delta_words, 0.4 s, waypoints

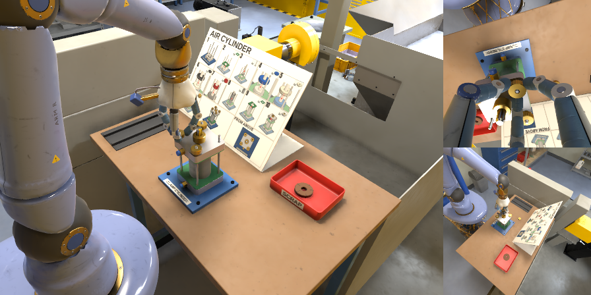R -90 482 640, 0 100 -1, 7 0 100, 21, tips 0 -19 146, 16 9 146, -15 9 145. Base. Camera 646, 2 64 77, 100 -3 0

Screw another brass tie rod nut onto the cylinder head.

R right 1 up 2 cw 1 close 14t500511495i486493493m513491493 B500500500
